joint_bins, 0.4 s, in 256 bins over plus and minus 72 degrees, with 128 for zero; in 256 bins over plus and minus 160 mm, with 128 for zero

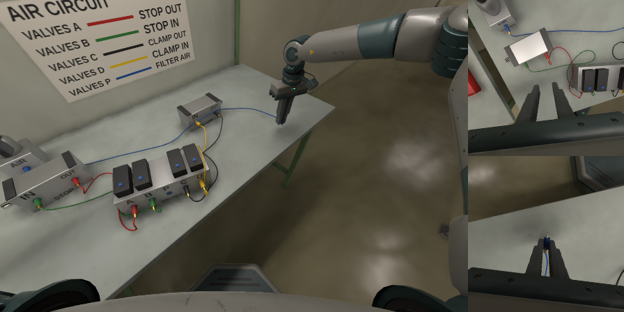R joints 109 24 -123 80 -68 69 24, 703 -181 857, 0 0 -100, -38 92 0, 13. L joints 171 86 -136 126 -64 115 -106, 343 480 1058, 0 0 -100, 50 -86 0, 30. Torso joints 599. Base. Camera 131 3 1319, 63 1 -77, 2 -100 0

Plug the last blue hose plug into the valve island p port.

133 131 132 151 123 127 102 0 128 128 128 128 128 128 128 59 129 128 128 128
